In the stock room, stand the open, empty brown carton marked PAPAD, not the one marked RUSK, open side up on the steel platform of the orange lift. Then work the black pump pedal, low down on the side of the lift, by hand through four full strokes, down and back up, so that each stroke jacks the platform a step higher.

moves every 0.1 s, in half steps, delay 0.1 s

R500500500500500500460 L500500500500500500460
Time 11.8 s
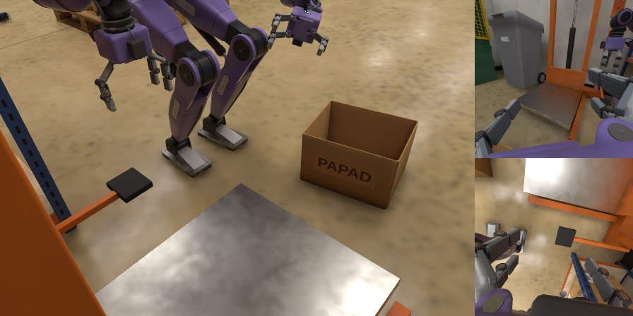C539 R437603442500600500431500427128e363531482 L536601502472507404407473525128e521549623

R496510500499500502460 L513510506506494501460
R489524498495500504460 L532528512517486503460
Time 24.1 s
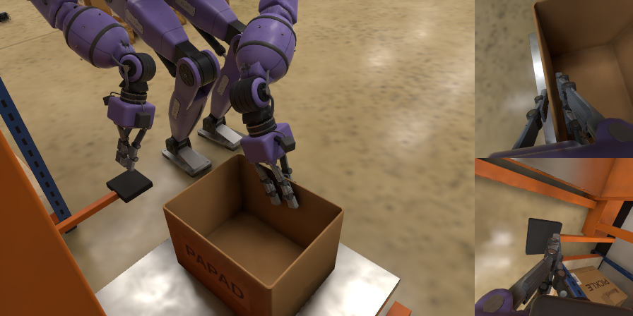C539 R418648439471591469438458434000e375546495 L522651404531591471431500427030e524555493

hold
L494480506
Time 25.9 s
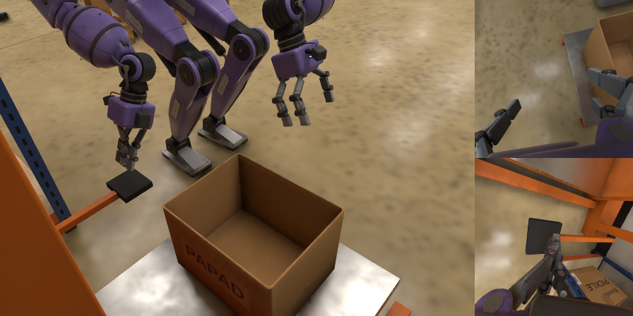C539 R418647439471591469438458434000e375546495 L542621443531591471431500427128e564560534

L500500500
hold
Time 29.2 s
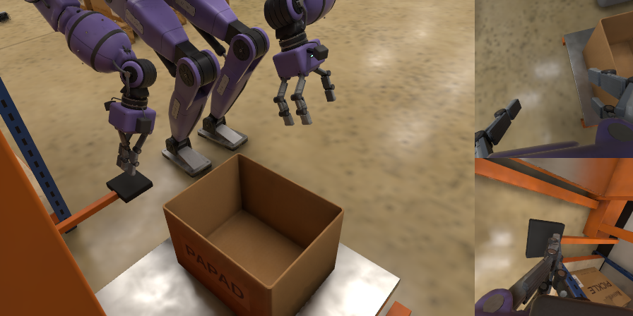C539 R417656439471591470438458434000e378550494 L542621443531591471431500427127e564561535

R499564502
R500576500
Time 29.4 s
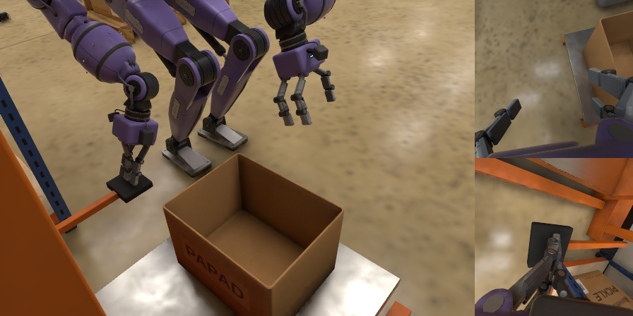C539 R417663439470590469438457434000e381553494 L542621443531591471431500427128e564560535

R497602498
R492622493
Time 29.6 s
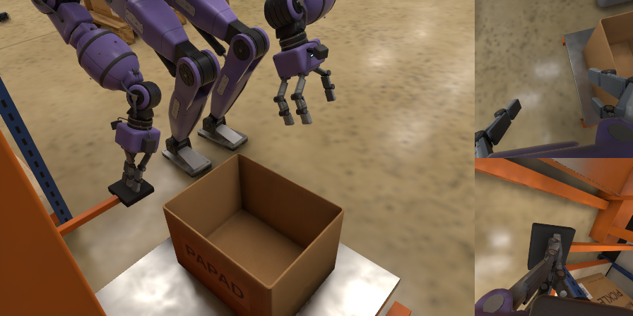C539 R417673439470590469438457434000e386557493 L542621443531591471431500427128e564560535

R488620488e565550462
R484610483e565546458
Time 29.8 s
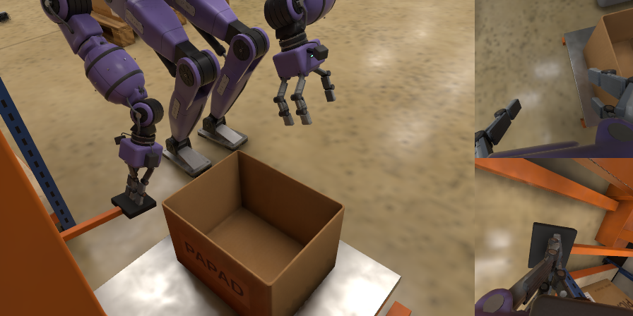C539 R415685437470590468438457434000e393563489 L542621443531591471431500427128e564561535

R483598482e567540459
R486578485e561532462
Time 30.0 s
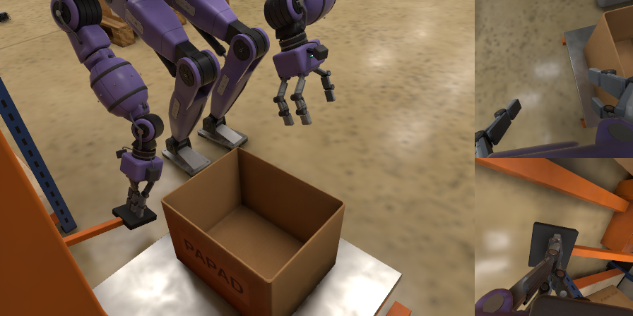C539 R414694435470590469438457434000e400567485 L542621443531591471431500427128e565561535

R487562487
R491546492
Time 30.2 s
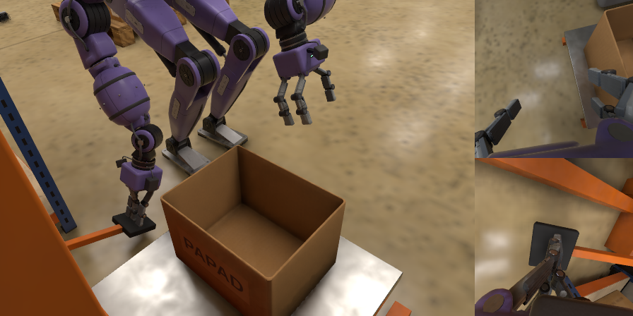C539 R413698434470590469438457434000e402568484 L542621443531591471431500427128e565561535

R495532497
R502506504
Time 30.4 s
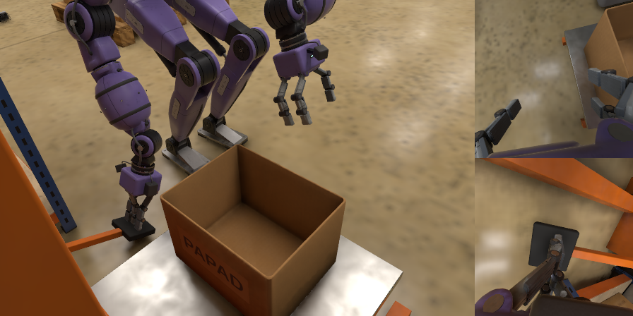C539 R412701434470590469438457434000e405570482 L542621443531591471431500427128e565561535

R510480511
R516444517
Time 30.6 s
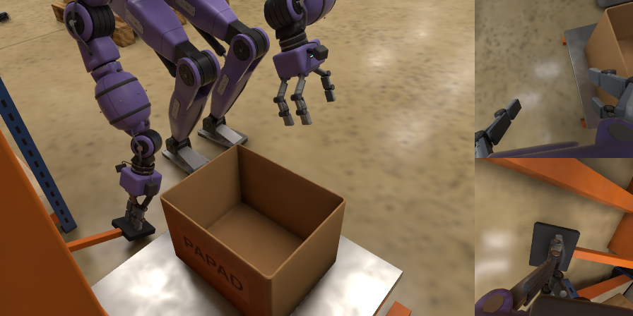C539 R412700434471590469438457434000e405570482 L542621443531591471431500427128e565561535

R516418519
R514406515
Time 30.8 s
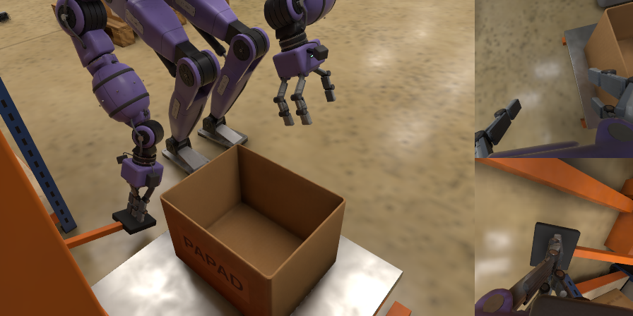C539 R415692437471591470438458434000e400567485 L542621443531591471431500427128e565561534

R510400511
R506394506e438450521
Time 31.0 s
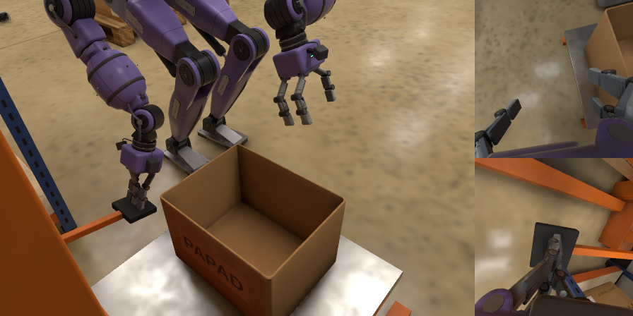C539 R416681438471591470438458434000e392562490 L542621443531591471431500427128e565561534

R501396503e442450514
R498416499
